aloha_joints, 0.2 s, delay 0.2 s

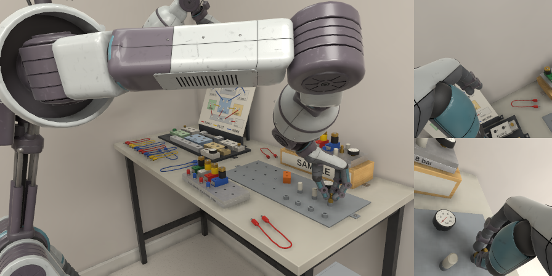R joints 109 53 -126 103 -138 70 -69, 708 -394 896, 0 -8 -100, 74 -67 6, 1, tips 22 47 153, 33 67 154, 9 70 155. L joints 91 35 -45 102 52 -105 45, 752 159 1325, 0 0 -100, -100 0 0, 119, tips 22 14 152, 30 -130 154, 6 -130 154. Torso joints 534. Camera -126 -869 1372, 58 76 -29, 78 -62 -7
[1.585, 0.612, -0.779, 1.777, 0.910, -1.833, 0.782, 1.00, 0.022, 0.014, 0.152, 0.030, -0.130, 0.154, 0.006, -0.130, 0.154, 1.905, 0.932, -2.200, 1.800, -2.416, 1.219, -1.201, 0.01, 0.022, 0.047, 0.153, 0.033, 0.067, 0.154, 0.009, 0.070, 0.155, 0.534]

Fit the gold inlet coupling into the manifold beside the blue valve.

[1.585, 0.612, -0.779, 1.778, 0.910, -1.833, 0.782, 1.00, 0.022, 0.014, 0.152, 0.030, -0.130, 0.154, 0.006, -0.130, 0.154, 1.918, 0.939, -2.196, 1.812, -2.407, 1.229, -1.212, 0.00, 0.022, 0.052, 0.151, 0.033, 0.065, 0.153, 0.009, 0.067, 0.154, 0.534]
